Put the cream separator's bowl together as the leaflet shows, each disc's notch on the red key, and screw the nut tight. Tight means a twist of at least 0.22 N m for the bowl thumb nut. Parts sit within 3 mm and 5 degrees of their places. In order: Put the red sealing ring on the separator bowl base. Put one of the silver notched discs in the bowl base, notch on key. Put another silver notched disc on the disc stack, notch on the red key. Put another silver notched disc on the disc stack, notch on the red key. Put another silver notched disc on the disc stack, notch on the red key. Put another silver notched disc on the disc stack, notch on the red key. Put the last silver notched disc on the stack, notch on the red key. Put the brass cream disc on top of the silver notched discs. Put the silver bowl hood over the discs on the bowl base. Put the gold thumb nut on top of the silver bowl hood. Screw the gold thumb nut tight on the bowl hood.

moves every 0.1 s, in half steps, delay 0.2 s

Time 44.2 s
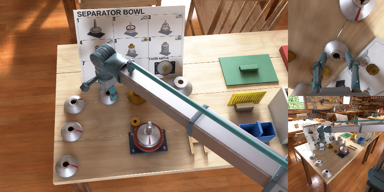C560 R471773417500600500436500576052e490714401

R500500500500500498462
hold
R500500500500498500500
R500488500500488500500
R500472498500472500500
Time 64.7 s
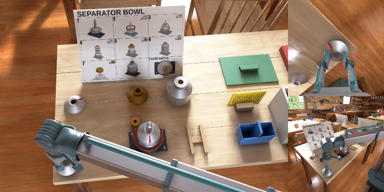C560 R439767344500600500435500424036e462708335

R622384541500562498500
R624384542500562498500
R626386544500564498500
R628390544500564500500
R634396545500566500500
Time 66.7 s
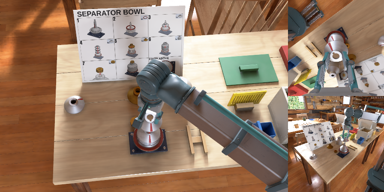C560 R510728368500600500408500539036e530674353

R498514500
R498530500
R498554498
R500572498
R500578498
R500574500
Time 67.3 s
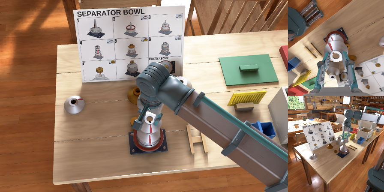C560 R510733368500600500408500539036e530680353

R500560500
R500548500
R500538500
R500530500
hold
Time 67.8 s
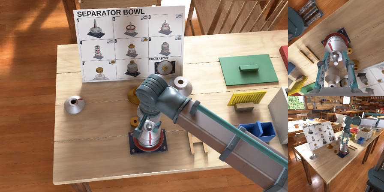C560 R510746368500600500408500539036e530691353

hold
hold
hold
R500502500500500500520
hold
hold
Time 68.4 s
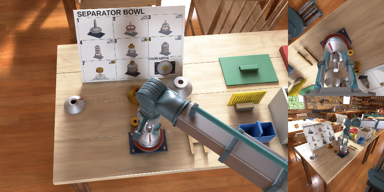C560 R510749368500600500408500539036e530692353

hold
hold
hold
R500498500
R500484500500498500500
R500466500500494500500
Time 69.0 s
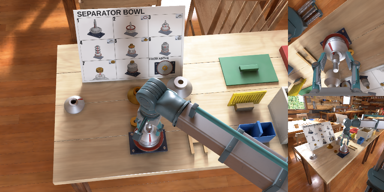C560 R510749368500600500408500539056e530693353

R498432500500486500500
R495404503500478500500
R477396512500470500500
R452408526500466500500
R416442545500464500500
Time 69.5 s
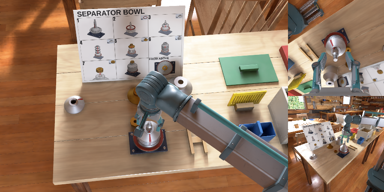C560 R510737368500600500404500530056e530682353

R385476562500462500500
R362506572500462500500
R353524576500460500500
R351540578500460500500
R353550576500460500500
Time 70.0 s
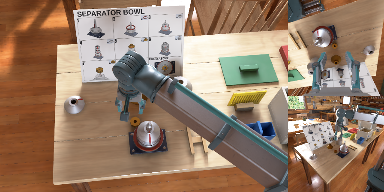C560 R492731378500600500400500507056e515676362

R358560575500460500500
R360566573500462500500
R362574572500462500500
R365576570500462502500
R371580567502464502500
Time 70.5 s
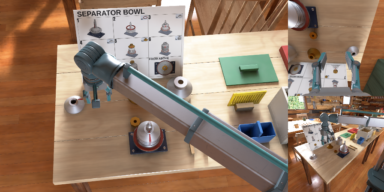C560 R463741392501600500402501481056e486684377

R385582562502466502500
R408580548502472500500
R435578535500478500500
R461562521
R482548511
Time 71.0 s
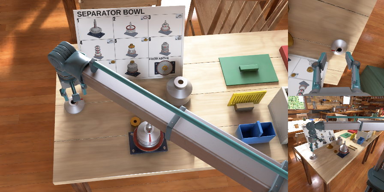C560 R441757404501600500409500459056e463698390

hold
hold
R500504500
hold
hold
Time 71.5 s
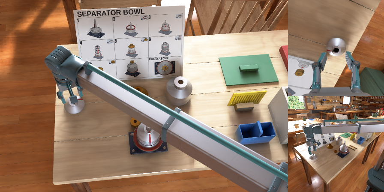C560 R437764406500600500411500455056e458706393

hold
R500510500
R500522500
R500536500
R500546500
R500544500
R500534498
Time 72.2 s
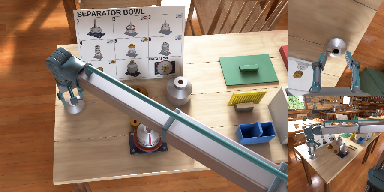C560 R437767406500600500411500455056e458708393

hold
R500508500
R500504500
hold
hold
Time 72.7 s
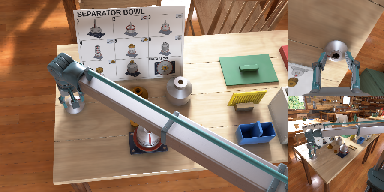C560 R437773406500600500411500455056e458714392

hold
R500500500500498500460
R500500500500498500460
R500500500500500500460
hold
R500500500500500500460
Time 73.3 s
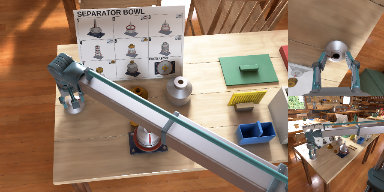C560 R437773406500600500411500455053e458714392

R500500500500500500461
hold
hold
R500498500
R500486500500508500500
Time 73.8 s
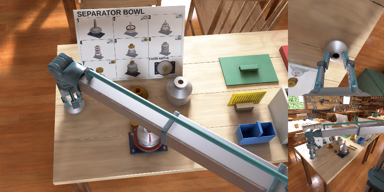C560 R437773406500600500411500455037e458714392

R504466499500520500500
R520436490500542500500
R543408478500562500500
R574390461500580500500
R601384448500592500500
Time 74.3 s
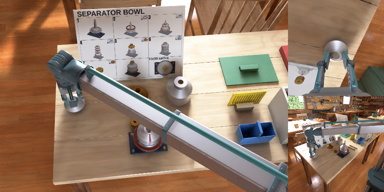C560 R438767405500600500406500466037e458710392

R619382439500598500500
R626384434500602500500
R629384433500602500500
R629386433500604500500
R633392431500604498500
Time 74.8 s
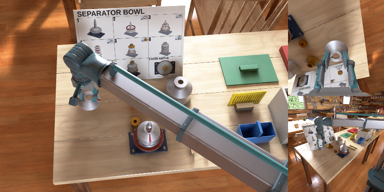C560 R459745395500600500404500528037e477690382

R638400428498606498500
R644416425498606500500
R649434422498606500500
R647460424500602500500
R640488428500596498500
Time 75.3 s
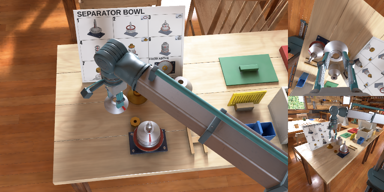C560 R485725381500600500445500584037e502672368

R613514442500584498500
R586534455498570498500
R550540473498552500500
R525538486500534500500
R509524496500518500500
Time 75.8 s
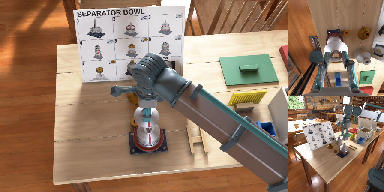C560 R509725369500600500504500600037e529672354

hold
hold
R500502500
hold
hold
R500516500
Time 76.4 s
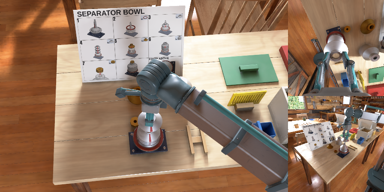C560 R510728368500600500512500599037e530674353

R500534500
R500562500
R498580500
R498584500
R500574498
R500556498
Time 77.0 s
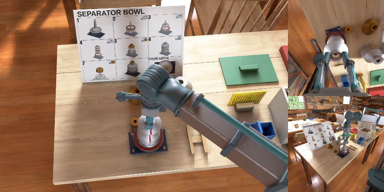C560 R510738368500600500512500599037e530684353

R502540500
R500524500
R500512500
hold
hold
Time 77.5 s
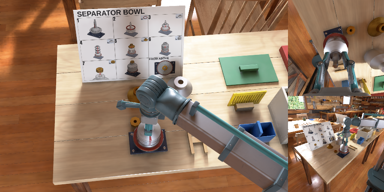C560 R510747368500600500512500599037e530691353

R500502500500500500521
hold
hold
hold
R500500500
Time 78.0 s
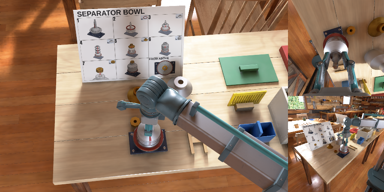C560 R510747368500600500512500599039e531691353

hold
R500490500
R500474500
R500444502
R499410506
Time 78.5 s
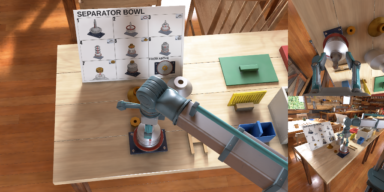C560 R510747368500600500512500599058e530691353

R494400529
R487416569
R477458610
R472506641
R469548657
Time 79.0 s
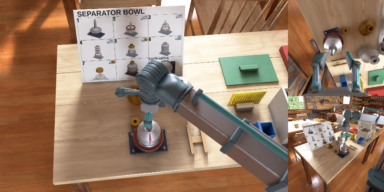C560 R509732373500600500512500599058e530678356

R468578659
R469596653
R473606644
R477608622
R482604594
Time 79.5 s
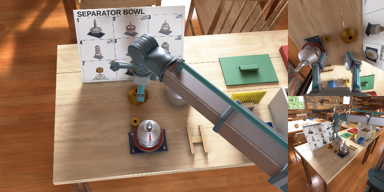C560 R503744406500600499512501599058e521688389

R488590563
R494570533
R497546514
hold
hold
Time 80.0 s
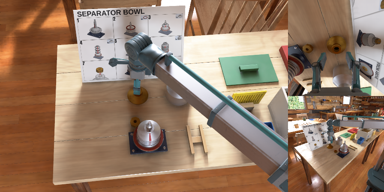C560 R500760418500600499512501599058e518701400

hold
hold
R500510500
R500522500
R500538500
R500546500
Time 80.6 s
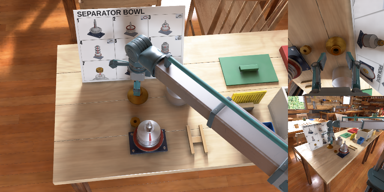C560 R500763419500600500512500599058e518704401

R500542498
R500532498
R500520500
hold
R500504500
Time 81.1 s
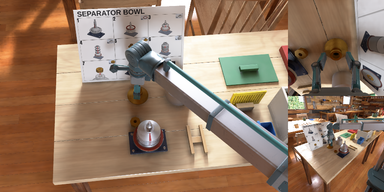C560 R500770418500600500512500599058e518711401

hold
hold
R500500500500500500460
R500500500500500500460
R500500500500500500460
R500500500500500500460
